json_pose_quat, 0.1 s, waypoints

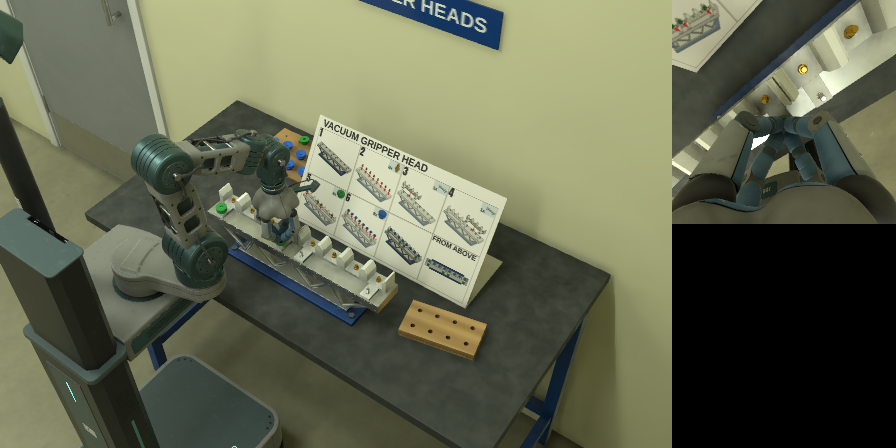R 334 -202 157, 1 0 -100, -99 -12 -1, 7, tips 0 -13 157, 13 0 157, 0 13 157, -13 0 157. Base. Camera -648 -1170 1579, 55 44 -71, 60 -80 -3
{"arm": {"position": [0.334, -0.202, 0.157], "rotation": [0.002, -0.748, 0.663, -0.003], "gripper": 0.007, "thumb": [0.000, -0.013, 0.157], "index": [0.013, 0.000, 0.157], "middle": [0.000, 0.013, 0.157], "ring": [-0.013, 0.000, 0.157]}, "base": [0.000, 0.000, 0.000]}

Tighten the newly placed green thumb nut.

{"arm": {"position": [0.333, -0.202, 0.154], "rotation": [0.000, -0.746, 0.665, 0.000], "gripper": 0.008, "thumb": [0.000, -0.013, 0.158], "index": [0.014, 0.000, 0.158]}, "base": [0.001, 0.000, 0.001]}
